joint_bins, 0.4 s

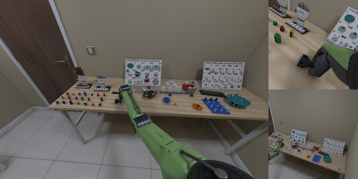R joints 53 3 51 -65 20, 754 -187 14, 6 16 -98, 95 -31 0, 18, tips 15 24 124, 16 70 125, 6 44 74, -10 40 66. Torso joints 606. Base. Head -25 35. Camera 129 -37 578, 74 -35 -57, -42 -91 0

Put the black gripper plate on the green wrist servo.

128 128 128 128 128 0 128 137 127 128 120 126 129 128 124 128 128 124 128 128 128 128 128 128
